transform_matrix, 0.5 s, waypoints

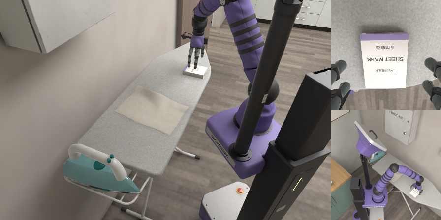R 526 39 959, 0 0 -100, 71 -70 0, 111, tips 18 -64 147, 18 64 147, -18 64 146, -18 -64 147. Camera -486 641 1609, 70 -29 -66, -38 -92 0
matrix: 0.704 0.710 -0.003 0.526 0.710 -0.704 0.001 0.039 -0.001 -0.003 -1.000 0.959; gripper: 0.111; thumb: 0.018 -0.064 0.147; index: 0.018 0.064 0.147; middle: -0.018 0.064 0.146; ring: -0.018 -0.064 0.147

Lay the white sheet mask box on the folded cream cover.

matrix: 0.705 0.710 -0.002 0.523 0.710 -0.705 0.000 0.039 -0.001 -0.002 -1.000 0.898; thumb: 0.018 -0.063 0.147; index: 0.018 0.063 0.147; middle: -0.018 0.063 0.146; ring: -0.018 -0.063 0.146
